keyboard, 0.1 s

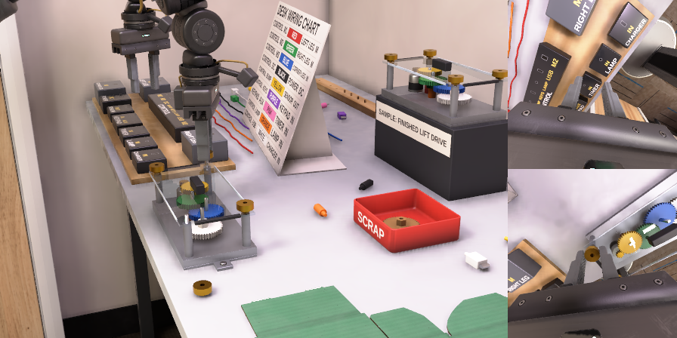R -97 373 1110, 0 100 0, -7 0 -100, 25. L -240 318 1390, 0 100 0, -81 0 -59, 35. Base. Camera 1272, -1 35 94, 100 3 0

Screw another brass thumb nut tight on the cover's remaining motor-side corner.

R> f2 x4
